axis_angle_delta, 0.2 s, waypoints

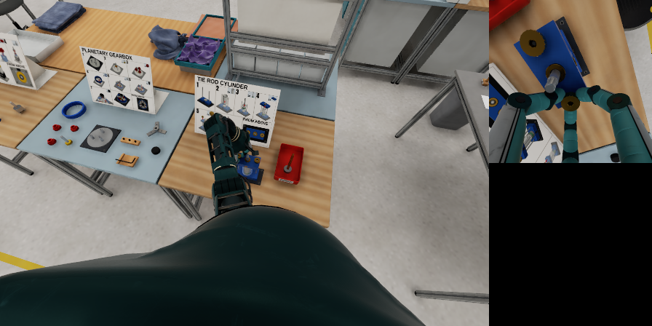R 550 141 955, 0 0 -100, -50 86 0, 18, tips 0 -17 151, 15 9 151, -15 9 152. Base. Camera 95 14 1720, 48 11 -87, 21 -98 0

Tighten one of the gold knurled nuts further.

position: 0.0 -0.1 0.1; rotation: -0.24 -0.24 0.94 0.3; gripper: 2.4; thumb: 0.0 -0.4 0.0; index: 0.3 0.1 0.0; middle: -0.2 0.2 0.0
base: 0.0 0.0 0.0
